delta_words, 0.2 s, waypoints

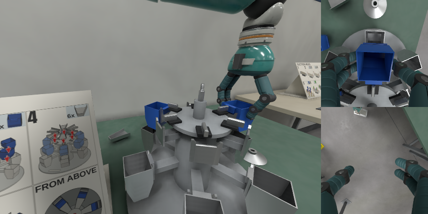R 449 -66 -133, 0 100 -1, 26 1 96, 76, tips 0 -47 145, 12 46 147, -12 46 146. L 206 113 283, 2 100 0, 34 0 -94, 51, tips 0 34 145, 12 -34 147, -12 -33 147. Base. Head 30 21. Camera 323, 0 36 93, 100 0 0

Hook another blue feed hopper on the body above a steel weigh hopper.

R right 0 open 1t500500500i500500500m500500500 L left 1 down 9 close 15t500482496i500515497m500515497 B500500500
